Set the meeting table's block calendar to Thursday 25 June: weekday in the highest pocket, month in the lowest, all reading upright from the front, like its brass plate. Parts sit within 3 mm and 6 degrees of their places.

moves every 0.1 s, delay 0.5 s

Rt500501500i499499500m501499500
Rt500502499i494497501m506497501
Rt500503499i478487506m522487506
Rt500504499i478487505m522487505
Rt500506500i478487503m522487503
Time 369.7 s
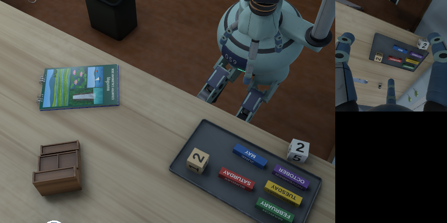C555 R550667411500600500574500433142t500418647i571541647m429541647e565586495

Rt500507501i478487501m522487501
Rt500509501i478487499m522487499
Ri478488496m522488496
Ri479488495m521488495
Ri484491496m516491496
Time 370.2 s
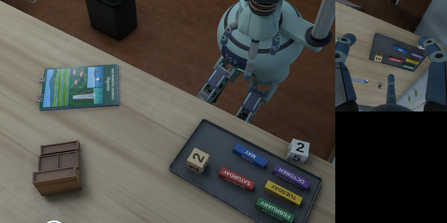C555 R550667411500600500574500433113t500423646i551529652m449529652e565586495

hold
hold
hold
hold
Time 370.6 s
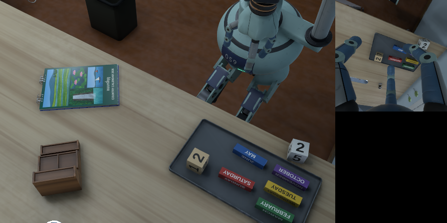C555 R550667411500600500574500433067t500432647i524514650m476514650e565586495

B505500500
B519500500
B534500500
B542500500
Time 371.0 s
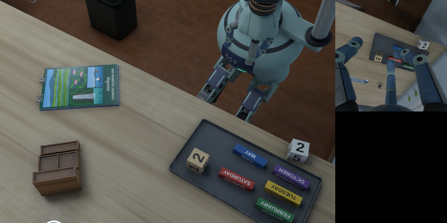C555 R550667411500600500574500433047t500433647i512507647m488507647e565586495

B539500500
B526500500
hold
hold
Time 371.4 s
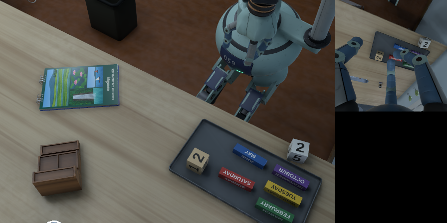C555 R546667406500600500574500433047t500433647i512507647m488507647e560586490

hold
hold
hold
hold
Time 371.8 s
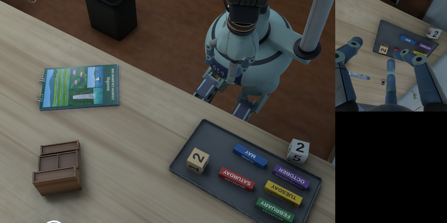C555 R537667396500600500574500433047t500433647i512507647m488507647e552586480

hold
R496506494t500497500
R491514486500501500500
R485519479501507498500t500498500
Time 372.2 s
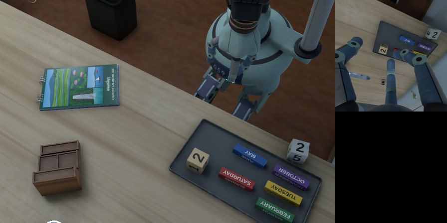C555 R538667397500600500574500433047t500433647i512507647m488507647e552586481

R482522475501515495500
R479525470500522493500
R477526469499526492500
R477525470498528491500
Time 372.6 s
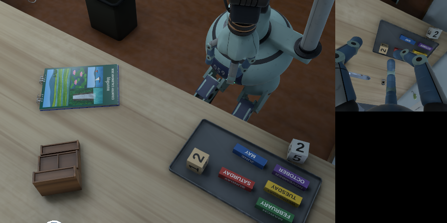C555 R536670395500600500574500432048t500430647i512507647m488507647e552586477

R476524472498529491500
R478525475498529491500
R479528478499529490500
R482532484500529489500
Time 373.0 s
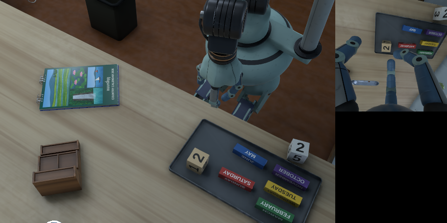C555 R527680382510599500550495414049t500430647i512507647m488507647e547590461

R484535490502529489500
R487537494504527489500
R491537497505523489500
R494536499505520491500
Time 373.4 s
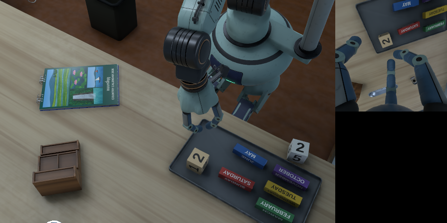C555 R518692371523597491508489401049t500430647i512507647m488507647e538597449

R496532500504515493500
R498527500503510495500
R499521500503506497500
R499511500
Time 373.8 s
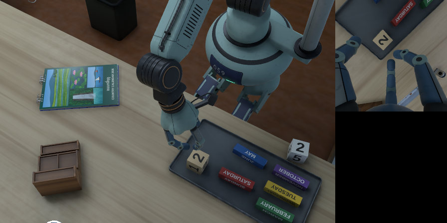C555 R512708368534593485467497406049t500430647i512507647m488507647e530605441

hold
R500500500
hold
R500501499
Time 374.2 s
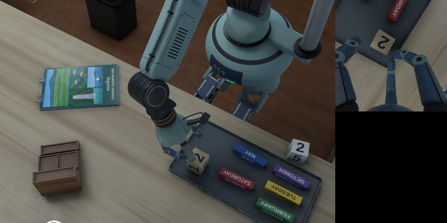C555 R511719368539591484452506413049t500430647i512507647m488507647e525611436

R501508499500500499500
R503516498
R504520498
R504520498
R503517498
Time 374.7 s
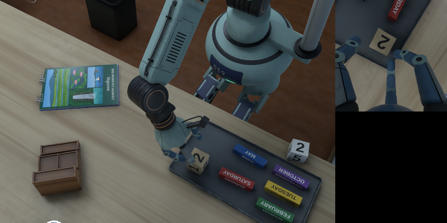C555 R511721368539591484451506413049t500430647i512507647m488507647e525611436

R502512499
hold
R501502500
hold
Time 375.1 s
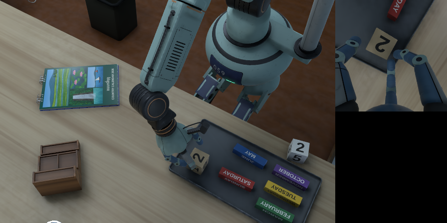C555 R513728367540590485451507413049t500430647i512507647m488507647e523615432

hold
Rt500509501i495497498m505497498
Rt500513502
Rt500514501i495497498m505497498
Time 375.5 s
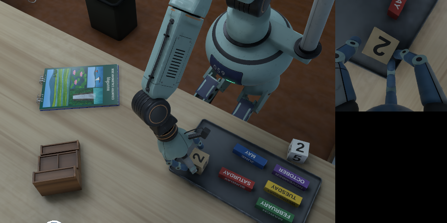C555 R513732367540590484451507413049t500430647i512507647m488507647e523617431

Rt500514500i495497498m505497498
Rt500514500i495497498m505497498
Rt500514499
Rt500514499m504495498
R500500500t500514499i496494497m504493497
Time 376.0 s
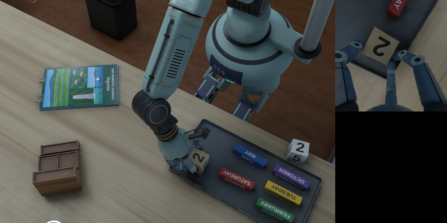C555 R513732366540590484451507413034t500442648i508504645m492504645e523617431

Rt500514498i496492496m504491496
Rt500514499i496491496
hold
hold
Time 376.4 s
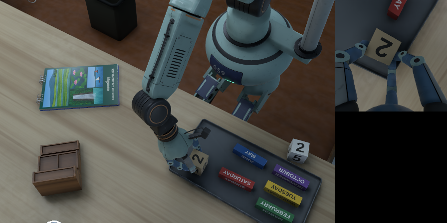C555 R513731367540590484451507413032t500447648i507506646m493506646e523617431

R500489500
R499477501500501500500
R497467502500505499500
R493462503500511498500
R483465504501520497500
R473474505503528495500
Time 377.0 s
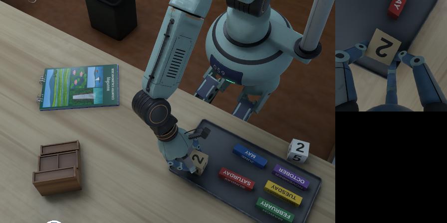C555 R513730366540590484451507413031t500447648i507506646m493506646e523616432

R468483505504531492500
R467490506505531491500
R467496508505531490500
R469500509505531489500
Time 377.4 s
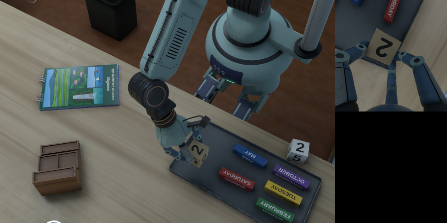C555 R509715368539590478437508423031t500447648i507506646m493506646e526608439

R472501509506530489500
R474502509506529488500
R476502508505529487500
R477501508505530486500
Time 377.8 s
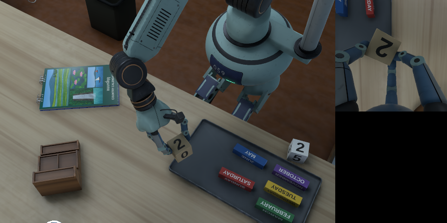C555 R495710370537586466411523461031t500447648i507506646m493506646e522607444

R479501508505529486500
R481501507505528485500
R482501506505528484500
R483501506504528484500
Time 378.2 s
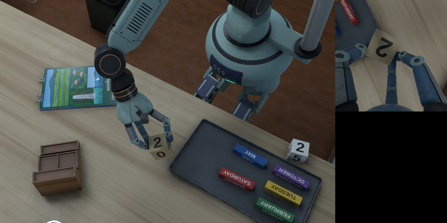C555 R484710374536583457409542505031t500447648i507506646m493506646e517609446

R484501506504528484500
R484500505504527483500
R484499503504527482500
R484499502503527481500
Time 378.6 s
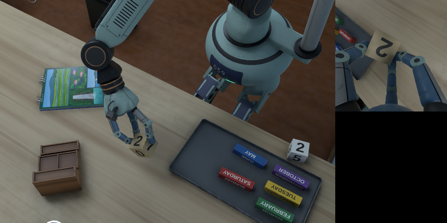C555 R475711377534578448432559544031t500447648i507506646m493506646e513610449

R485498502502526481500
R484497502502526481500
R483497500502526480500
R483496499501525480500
